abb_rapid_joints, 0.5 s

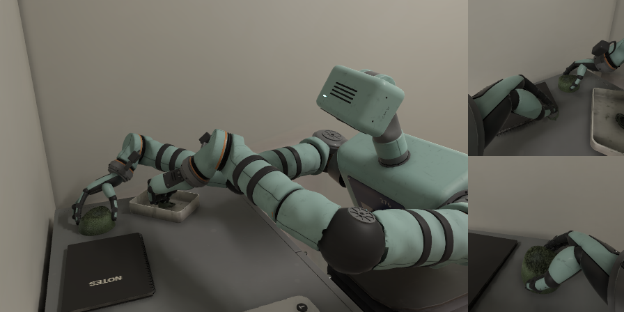R joints 121 7 97 66 115 100 128, 810 -246 25, 14 65 -75, 98 -21 1, 67, tips 13 1 104, 18 79 106, 4 82 106. L joints 125 34 -67 82 82 -76 116, 679 -134 96, 8 -56 -83, -100 -4 -7, 0, tips 13 -34 104, 14 -45 105, 5 -38 52. Torso joints 30. Camera 800 597 460, -35 -87 -34, -93 38 0
T_ROB_R: MoveAbsJ [121.2,6.7,97.1,66.3,114.8,100.4,128.5], vmax, fine, tool0;
T_ROB_R: g_MoveTo 66.9;
T_ROB_R: Set_thumb [13.2,0.7,104.4];
T_ROB_R: Set_index [18.3,78.6,105.9];
T_ROB_R: Set_middle [3.8,81.9,105.5];
T_ROB_L: MoveAbsJ [124.6,34.0,-67.0,82.1,81.8,-75.9,116.2], vmax, fine, tool0;
T_ROB_L: g_MoveTo 0.0;
T_ROB_L: Set_thumb [13.1,-34.3,103.9];
T_ROB_L: Set_index [13.8,-45.2,104.6];
T_ROB_L: Set_middle [5.3,-38.1,52.2];
Set_torso [29.6];

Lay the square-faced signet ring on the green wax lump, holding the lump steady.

T_ROB_R: MoveAbsJ [119.8,12.8,96.5,56.0,111.3,113.5,115.0], vmax, fine, tool0;
T_ROB_R: g_MoveTo 52.4;
T_ROB_R: Set_thumb [14.2,14.6,104.6];
T_ROB_R: Set_index [16.9,70.6,106.5];
T_ROB_R: Set_middle [3.7,75.5,105.8];
T_ROB_L: MoveAbsJ [124.6,33.9,-67.0,82.1,81.9,-75.9,116.3], vmax, fine, tool0;
T_ROB_L: Set_thumb [13.7,-46.3,99.0];
T_ROB_L: Set_index [15.9,-33.8,99.6];
